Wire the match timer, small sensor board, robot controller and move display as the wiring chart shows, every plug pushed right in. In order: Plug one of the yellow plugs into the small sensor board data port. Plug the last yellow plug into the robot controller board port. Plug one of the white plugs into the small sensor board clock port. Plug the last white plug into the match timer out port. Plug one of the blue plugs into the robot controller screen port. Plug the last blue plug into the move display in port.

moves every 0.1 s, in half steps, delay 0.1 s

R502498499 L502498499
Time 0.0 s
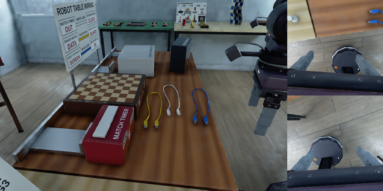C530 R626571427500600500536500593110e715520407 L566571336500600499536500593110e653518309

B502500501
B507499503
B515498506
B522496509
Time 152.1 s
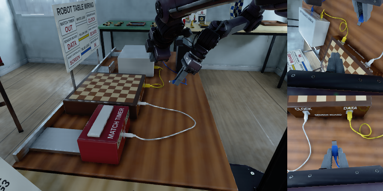C530 R534592427450587503506500600014e628535485 L507562421482573567520569430000e539494304

R505506493501506502500 L490488499485496497500
R504504495501504502500 L495490498490498499500
R504502498500504500500 L499496498495498498500
hold
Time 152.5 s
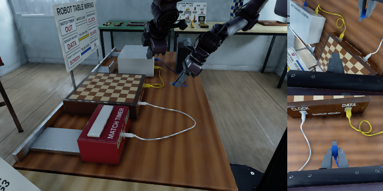C530 R534594426450586506512500599014e625534487 L504560421482580558523560424000e537489311

hold
L502498499
hold
B497495500
B491486500
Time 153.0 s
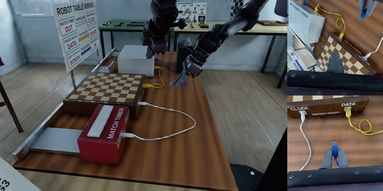C530 R534594426450587506513500599014e625535486 L504560421482580557524559423000e536489311

B484476500
B478468500
B472461499
B468455499
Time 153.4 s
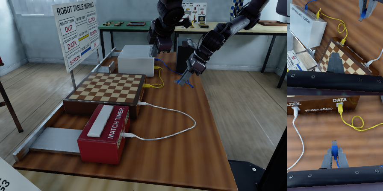C530 R542594434451587507513500599014e633534495 L511560429482580557524560423000e544489320

B466450499
B465448500
B465448500
B465449499
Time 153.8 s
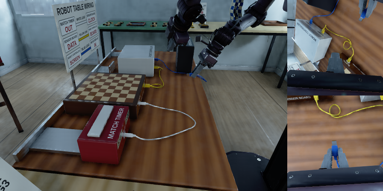C530 R560594454450587506513500599014e651534514 L530560449482580557524560423000e562489339

B467452499
B470457500
B475463500
B480470499
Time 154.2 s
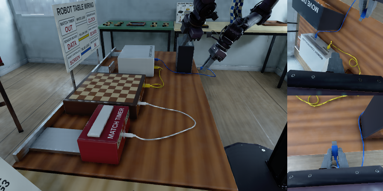C530 R579594474450587506513500599014e669535533 L548560469482580557523559423000e580489358

B486479499
B492489500
B498494500
B501489500
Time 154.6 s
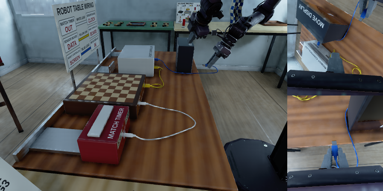C530 R587594483450587506513500599014e677535542 L556560478482581557523559423000e588489367

B501477501
B500464501
B499455500
B499449500
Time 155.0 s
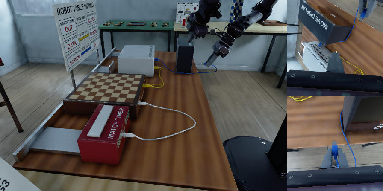C530 R587594490451587507513499599014e679535551 L556560485483580557524560424000e589489377

B500447500
L499500494 B500451500
B500458501
B500467501
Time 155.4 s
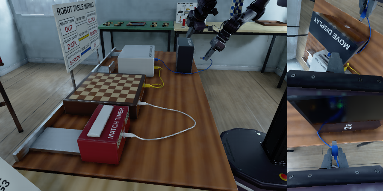C530 R591594515450587506513500599014e683535574 L561560510482581557523559423000e593489399

B500478500
B500490500
hold
hold
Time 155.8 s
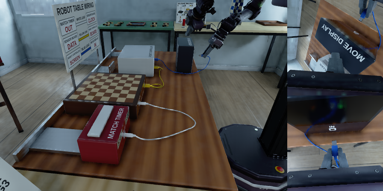C530 R593594525450587506513500599014e684535584 L563560520482581557524559423000e595489409

hold
hold
hold
hold
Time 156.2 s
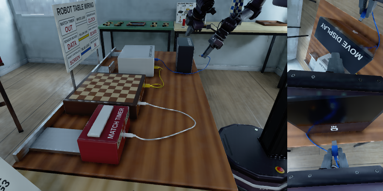C530 R593594524450587507513500599014e684535584 L562560519482580557524560423000e595489409

hold
hold
hold
R499502498 L502500499
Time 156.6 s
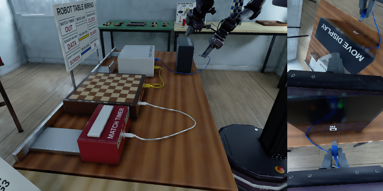C530 R593594524450587506513500599014e684535584 L562560520482580557524559423000e595489409

R497504499 L501504502
R497506499 L502506504
R496508500 L501506502
R496508500 L500506500
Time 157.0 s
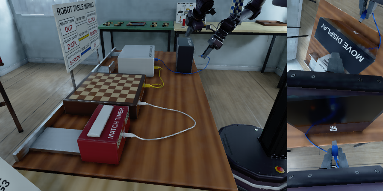C530 R592595524450587506513500599014e683535584 L562561520482580557524560423000e594490410

R497506499 L501506502
R497508499500502500500 L501506502500502500500
R495508498 L501506502
R495508498 L501506502
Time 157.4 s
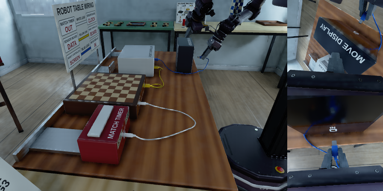C530 R591597525451587507514500599014e682535583 L562563521483580557523559423000e594490411

R495508498 L501506502
R495508498 L502506504
R495506498 L502506504
R496508500 L501506502
